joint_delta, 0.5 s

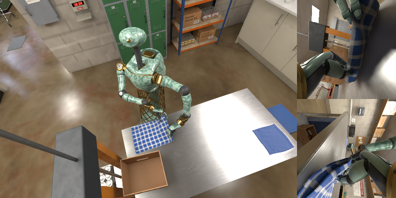R joints 58 -18 88 77 -148 -25 -21, 287 295 61, 53 55 -65, -53 81 25, 32, tips 13 17 105, 18 61 105, 3 62 105. L joints 141 62 -36 95 -99 56 -10, 369 404 36, 57 9 -82, -65 66 -38, 0, tips 14 -33 105, 16 -46 104, 2 -42 107. Torso joints 744. Camera 722 527 1122, -44 -34 -83, -46 88 -11

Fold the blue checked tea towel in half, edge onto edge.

R555537527582535453517501t500500500i500501501m500500500 L398642613368401593568500t502473487i500511495m502513493
